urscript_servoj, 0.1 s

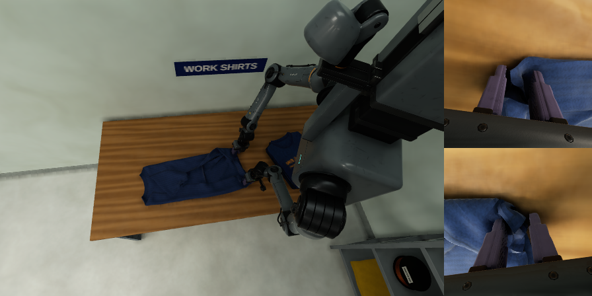R joints 49 33 -120 83 -20 -29 4, 317 -188 24, 15 10 -98, -80 -57 -18, 31. L joints -12 -2 -61 71 47 -59 -37, 181 -17 24, 14 11 -98, 80 57 18, 32. Torso joints 689. Base. Camera 283 435 1271, 9 -44 -89, -93 -36 8
servoj([0.8542, 0.5843, -2.1009, 1.4569, -0.3541, -0.5048, 0.0619]) # right
rq_move(171) # right
servoj([-0.2167, -0.0381, -1.0594, 1.2403, 0.8265, -1.0329, -0.6436]) # left
rq_move(169) # left
set_torso([0.689])
set_base([0.000, 0.000, 0.0000])

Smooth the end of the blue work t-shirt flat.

servoj([0.8593, 0.5892, -2.0981, 1.4690, -0.3684, -0.5103, 0.0683]) # right
servoj([-0.2188, -0.0344, -1.0603, 1.2551, 0.8296, -1.0431, -0.6491]) # left
set_base([0.000, 0.000, 0.0001])
